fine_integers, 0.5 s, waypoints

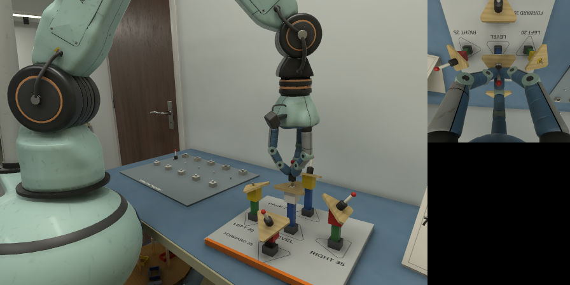R 329 -301 159, 2 2 -100, 39 92 3, 3, tips 0 -10 146, 8 5 147, -7 5 147. Base. Camera -153 -591 348, 66 72 -23, 73 -68 -4
32864,-30119,15898,6175,30623,393,254,0,-959,14636,798,470,14655,-721,531,14720,0,0,0

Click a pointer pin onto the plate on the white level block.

33077,-30125,15585,6183,30620,361,0,0,-708,14511,327,270,14434,-215,297,14481,2,1,0
